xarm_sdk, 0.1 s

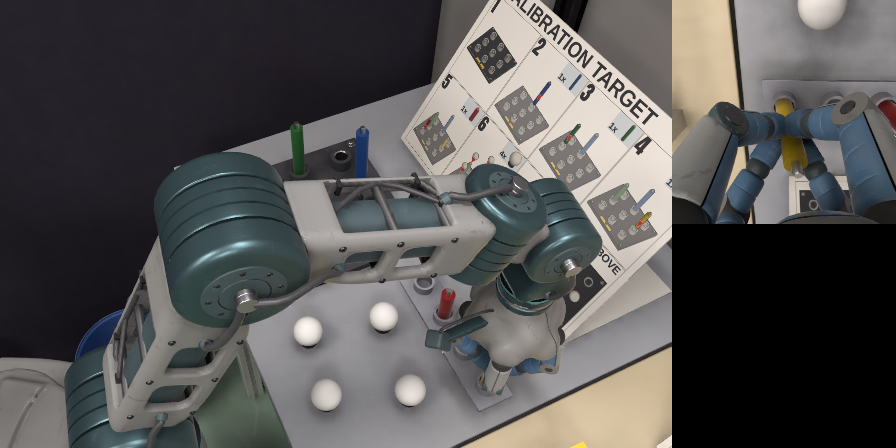R 164 -541 71, 0 0 -100, 95 -31 0, 11, tips 0 -7 155, 13 0 152, 0 23 157, -13 0 152. Base. Camera -207 -368 823, 60 2 -80, 3 -100 -1
arm.set_servo_cartesian([163.5, -541.5, 70.8, -179.8, 0.0, 72.0])
arm.set_gripper_position(59)
arm.move_thumb(0.0, -7.3, 155.2)
arm.move_index(12.5, 0.0, 151.8)
arm.move_middle(0.0, 22.9, 156.9)
arm.move_ring(-12.7, 0.0, 152.4)
base.move(0.0, 0.0, 0.0)

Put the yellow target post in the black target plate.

arm.set_servo_cartesian([163.5, -541.7, 79.1, -179.9, 0.0, 72.0])
arm.set_gripper_position(0)
arm.move_thumb(0.0, 17.6, 136.4)
arm.move_index(-15.1, 0.0, 130.9)
arm.move_middle(0.0, -21.1, 123.9)
arm.move_ring(17.2, 0.0, 130.2)
base.move(0.2, 0.0, 0.0)
